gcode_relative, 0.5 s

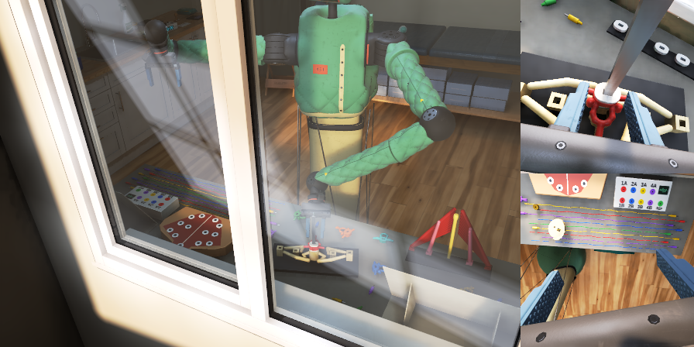R 444 -641 1390, 0 0 -100, 0 -100 0, 110. L 724 -8 898, 75 4 -66, 5 -100 -1, 43. Base. Camera 2169 185 2097, -82 -22 -53, -22 97 -7

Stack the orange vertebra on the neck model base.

T1 G91 G1 X-0.5 Y0.2 Z0.3
T2 G91 G1 X-98.1 Y44.8 Z8.4 A3.6 B8.5 C26.6 S92.7
